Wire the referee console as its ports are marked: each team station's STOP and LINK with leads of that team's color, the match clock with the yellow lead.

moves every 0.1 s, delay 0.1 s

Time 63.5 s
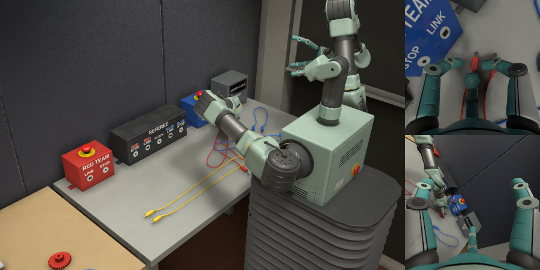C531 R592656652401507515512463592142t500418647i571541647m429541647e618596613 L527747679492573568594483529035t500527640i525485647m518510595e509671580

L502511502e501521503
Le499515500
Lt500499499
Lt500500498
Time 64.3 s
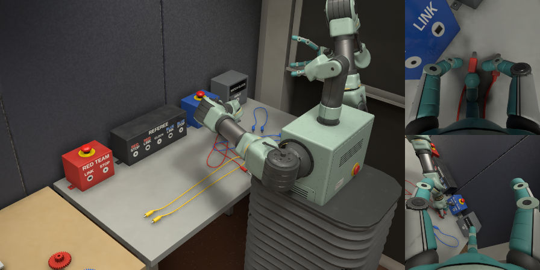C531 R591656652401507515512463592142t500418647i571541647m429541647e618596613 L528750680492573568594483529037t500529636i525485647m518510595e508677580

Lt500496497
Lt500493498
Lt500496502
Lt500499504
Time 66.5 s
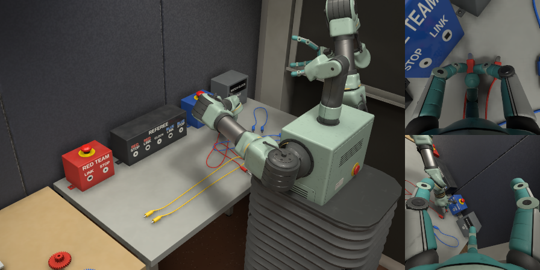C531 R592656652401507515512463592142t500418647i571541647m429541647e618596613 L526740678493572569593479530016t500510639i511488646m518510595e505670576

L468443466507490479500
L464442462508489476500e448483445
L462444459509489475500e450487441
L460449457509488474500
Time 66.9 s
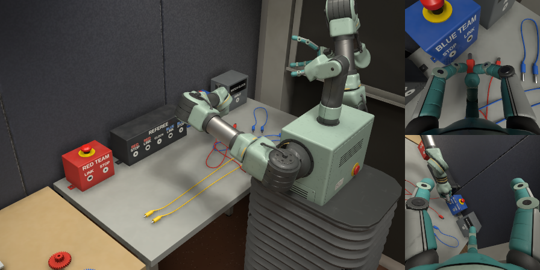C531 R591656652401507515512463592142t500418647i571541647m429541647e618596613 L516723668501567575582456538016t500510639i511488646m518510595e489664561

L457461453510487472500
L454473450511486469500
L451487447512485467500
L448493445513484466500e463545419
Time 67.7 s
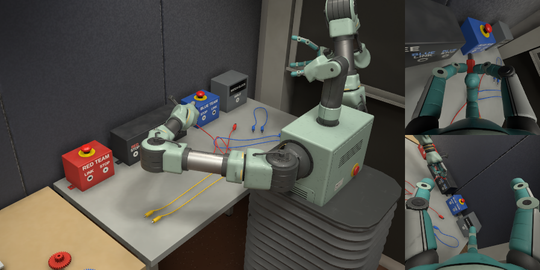C531 R591656651401507515512463592142t500418647i571541647m429541647e618596613 L487713637511541591521410538016t500510639i511487646m518510595e467683515

L450517446512484467500e500539432
L451525447512484467500
L453532449512484468500
L455536453512485469500
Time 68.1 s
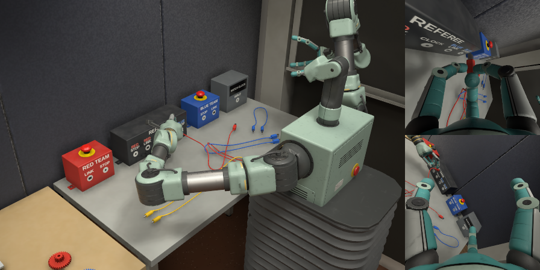C531 R591655651401507515512463592142t500418647i571541647m429541647e618596613 L471719621507526596483405527016t500510639i511487646m518510595e467695494

L461537463510488475500
L467537476507491482500
L475536490
L482535501
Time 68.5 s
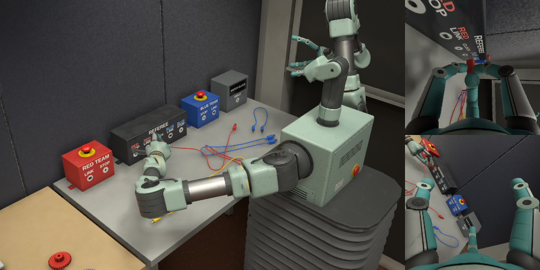C531 R591655651401507515512463592142t500418647i571541647m429541647e618596613 L459730612501516599459410515016t500510639i511487646m518510595e468695489

L488530506
L492524507
L495515504
L498507502
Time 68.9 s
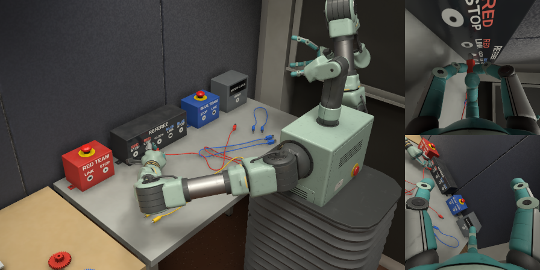C531 R591656651401507515512463592142t500418647i571541647m429541647e618596613 L456739614501516599458411514016t500510639i511487646m518510595e468697494

hold
hold
hold
hold
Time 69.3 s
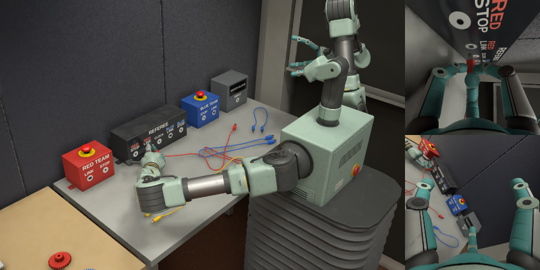C531 R591655651401507515512463592142t500418647i571541647m429541647e618596613 L455740614501516599458410515016t500510639i511487646m518510595e468698495

hold
hold
L502498501
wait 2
L502498501
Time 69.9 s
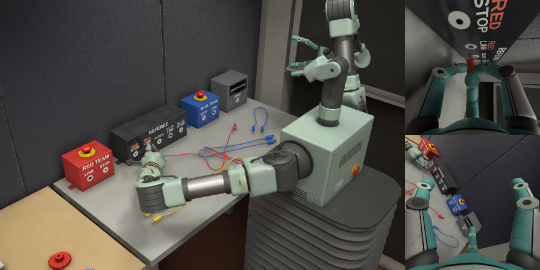C531 R591656651401507515512463592142t500418647i571541647m429541647e618596613 L455740615501516599458410515016t500510639i511487646m518510595e468698495

hold
hold
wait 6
L499499500500500504500
L498500500500500507500
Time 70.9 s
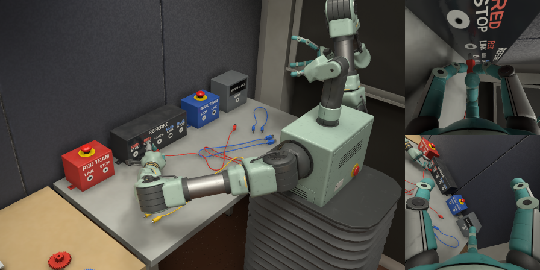C531 R591656651401507515512463592142t500418647i571541647m429541647e618596613 L456740615501516599458410515016t500510639i511487646m518510595e468698495

L496500500499500511500
L496501501499500512500
hold
hold
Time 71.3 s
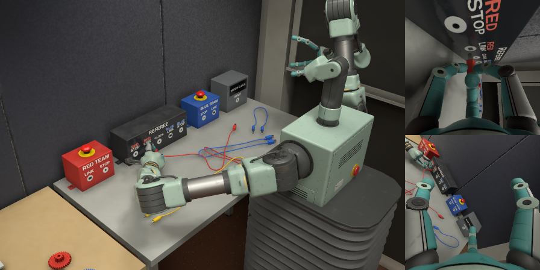C531 R591656651401507515512463592142t500418647i571541647m429541647e618596613 L454740615499516599467407515016t500510639i511487646m518510595e468699495

hold
L501498499500500501500
hold
L501498499
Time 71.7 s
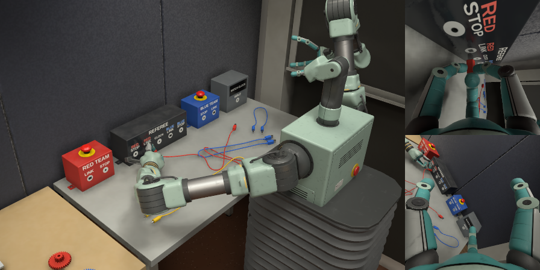C531 R591656651401507515512463592142t500418647i571541647m429541647e618596613 L454740615499517599470406516016t500510639i511487646m518510595e468699495

hold
hold
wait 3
L500498502500501500500
L498498503500502501500
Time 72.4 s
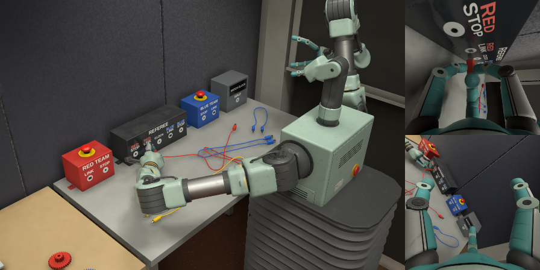C531 R591656651401507515512463592142t500418647i571541647m429541647e618596613 L454740615499517599470406516016t500510639i511487646m518510595e468699495

L497498505
L497498505
L496498505
L496498504
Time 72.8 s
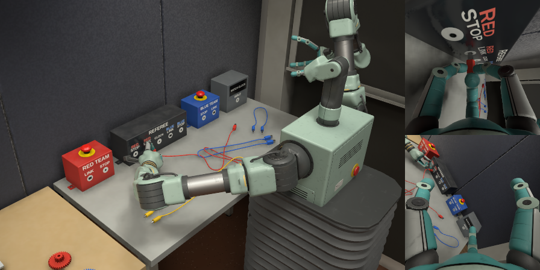C531 R591656651401507515512463592142t500418647i571541647m429541647e618596613 L452740617500517599471406516015t500510639i511487646m518510595e467697498

L496499504
L495499505
L495499506
L496498506
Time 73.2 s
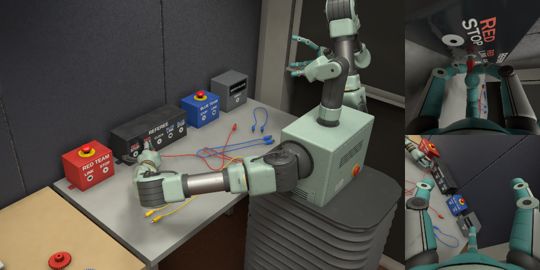C531 R591655651401507515512463592142t500418647i571541647m429541647e617596613 L451740617500517599471406516015t500509638i509486645m518510595e467696500

hold
hold
hold
L500499502
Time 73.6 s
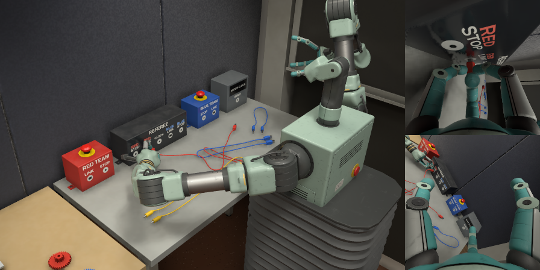C531 R591655651401507515512463592142t500418647i571541647m429541647e617596613 L450740618500517599471406516015t500509638i508485645m518510595e467696501

hold
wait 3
Lt500507501i503500500
Lt500513502i509498499
Lt500512500i512503499
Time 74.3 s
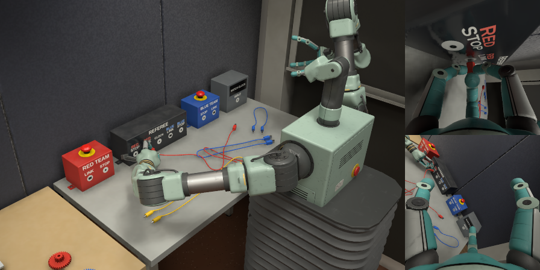C531 R591656651401507515512463592142t500418647i571541647m429541647e617596613 L450740619500517599471406516019t500514639i510485644m518510595e467696501

Lt500512500i514507499
Lt500514501i515499502
Lt500509502i512494503
Li514488504
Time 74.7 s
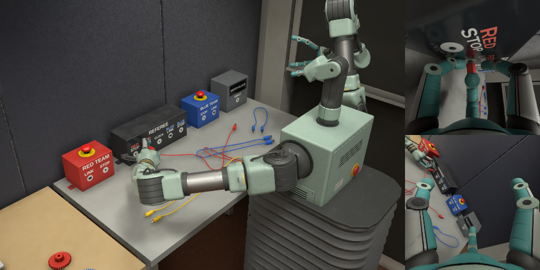C531 R591655651401507515512463592142t500418647i571541647m429541647e618596613 L450740619500517599471406516036t500530640i523487644m518510595e467696501

Li516486504
Li517487503
Li518491502
Li517499502
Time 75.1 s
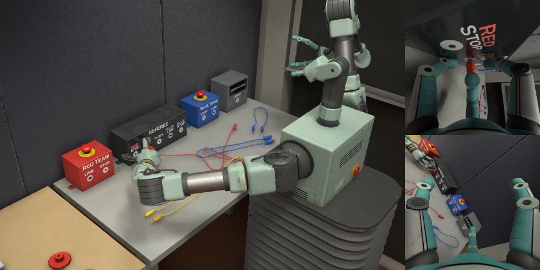C531 R591655651401507515512463592142t500418647i571541647m429541647e617596613 L451740619500517599471406516045t500531640i530475647m518510595e467696501

L499499500500500500500t500499500i515507501
Li511511501
L498499501i507513501
Li503515500
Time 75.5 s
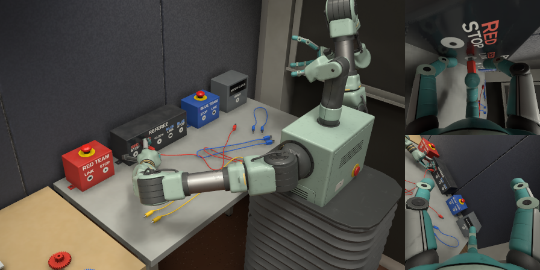C531 R591656651401507515512463592142t500418647i571541647m429541647e617596613 L451741618501518598470406517043t500530640i531478647m518510595e467696501

L498496500i501516499
L498495495t500500499i501516498
L499494489i504511499
L499494483i507502501
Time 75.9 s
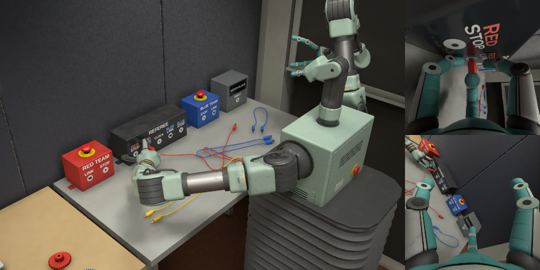C531 R591656651401507515512463592142t500418647i571541647m429541647e617596613 L450740617500517598470406517036t500530640i527493645m518510595e467696500

L500494480i509490502
L501494478i506482502
L501494479i499489501
L502495484i496497500
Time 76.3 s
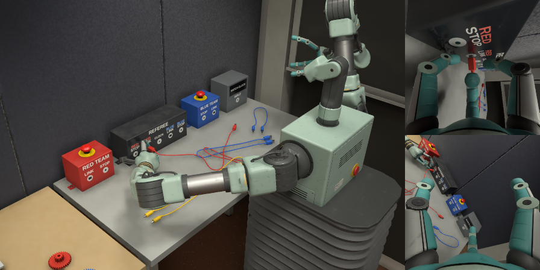C531 R591655651401507515512463592142t500418647i571541647m429541647e618596613 L450739611500517599471406516044t500530639i534480647m518510595e467694494

Li496503499
hold
hold
Lt500499500i499501500
hold
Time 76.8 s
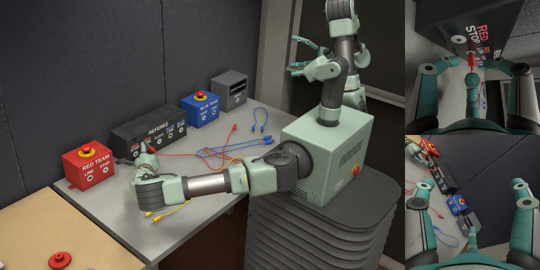C531 R591656651401507515512463592142t500418647i571541647m429541647e618596613 L450738609500517599471406516041t500530639i530483646m518510595e467693492

Lt500508501m499500509
Lt500500501m495498513
Lt500499500m493496515
L501499500m492495514
Lm491495514
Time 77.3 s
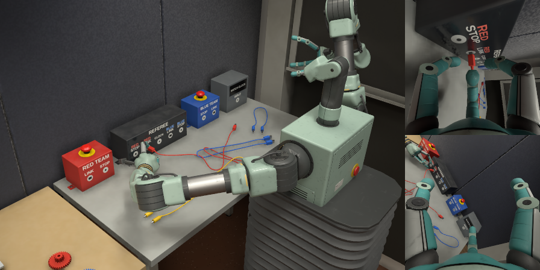C531 R591655651401507515512463592142t500418647i571541647m429541647e618596613 L450738609500517599471406516037t500531640i529483646m513508609e467693492

Lm490494513
Lm489494513
Lm488493512
Lm487493511
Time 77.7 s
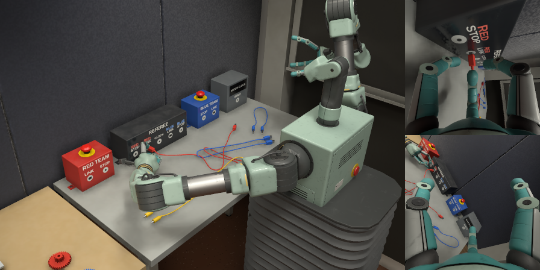C531 R591655651401507515512463592142t500418647i571541647m429541647e618596613 L450739609500517599471406516028t500530640i529483646m502501625e467693492

Lm486492510
Lm486492509
Lt500499499m485491508
Lm488493507
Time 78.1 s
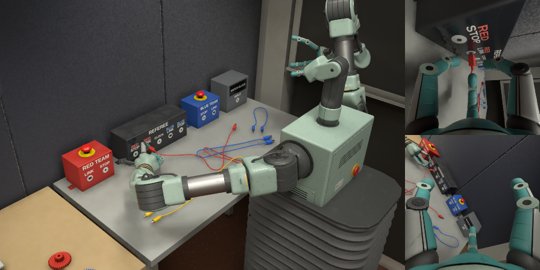C531 R591655651401507515512463592142t500418647i571541647m429541647e618596613 L450739609500517599471406516037t500530640i529483646m486492637e467693492

Lt500503502m491495505
Lt500508506m493496504
Lt500501507i491505500m505503502
Lt500492505m506503502
